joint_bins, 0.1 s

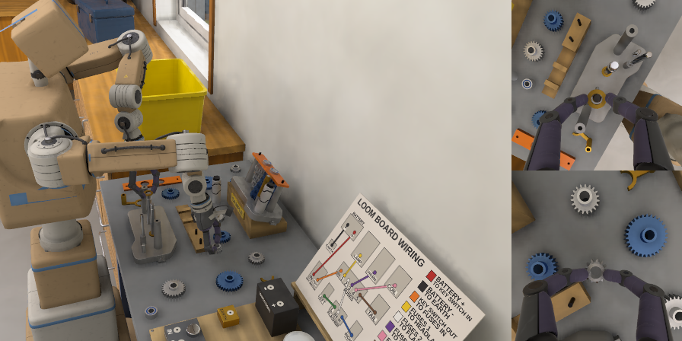R joints 95 15 -125 96 -63 -15 -68, 433 -224 904, 25 -16 -95, -53 -85 0, 19, tips 0 -20 130, 0 16 131. L joints 110 -6 -109 119 -56 -8 -117, 273 -15 1005, 14 -24 -96, -87 -50 0, 24, tips 0 21 146, 0 -20 146. Torso joints 588. Base. Camera 51 -1301 1865, 36 78 -51, 92 -38 7

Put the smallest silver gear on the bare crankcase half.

128 128 128 128 128 128 128 9 128 128 128 128 128 128 125 128 125 127 129 125 126 19 128 128 128 128 129 127 128 128 128 128
